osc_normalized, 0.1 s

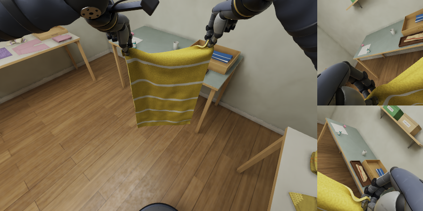R 546 -161 618, 21 0 -98, 98 0 21, 0, tips 19 44 123, 25 54 125, 7 51 123, -10 43 56, -22 42 51. L 545 101 592, 20 0 -98, -98 0 -20, 1, tips 17 -41 122, 23 -58 126, 5 -56 124, -10 -43 56, -22 -42 51. Base. Head 0 49. Camera 129 1 802, 66 0 -75, 0 -100 0

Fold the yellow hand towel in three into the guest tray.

[0.000, 0.000, 0.000, 0.000, 0.000, 0.000, 1.00, 0.000, 0.000, 0.000, 0.000, 0.000, 0.000, 0.000, 0.000, 0.000, 0.000, 0.000, 0.000, 0.000, 0.000, 0.000, 0.000, 0.000, 0.000, 0.000, 0.000, 0.000, 0.99, 0.000, 0.000, 0.000, 0.000, 0.000, 0.000, 0.000, 0.000, 0.000, 0.000, 0.000, 0.000, 0.000, 0.000, 0.000, 0.000, 0.000, 0.031, 0.000, 0.000]
